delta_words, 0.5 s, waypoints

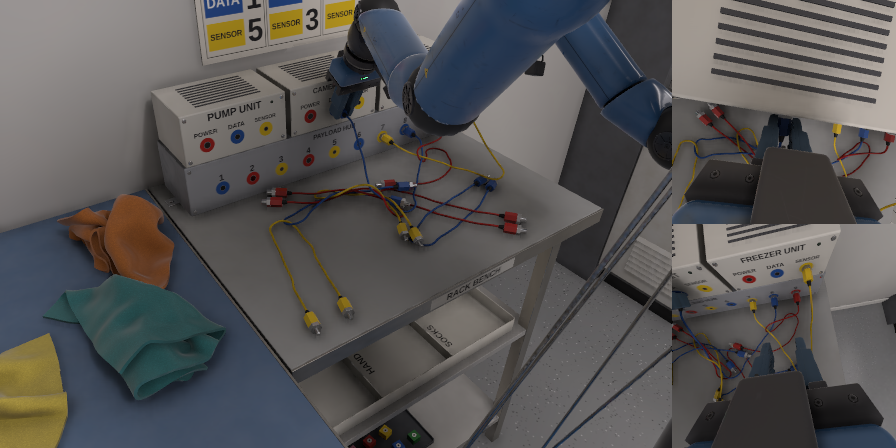R 277 412 1057, -30 85 44, 82 0 58, 32. L 20 479 1046, -24 91 34, 82 1 57, 18. Base. Camera 629, 1 59 81, 100 -2 0

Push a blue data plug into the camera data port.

R left 2 down 2 away 3 tipaway 0 L up 1 away 2 tipaway 0 close 18 B500500500
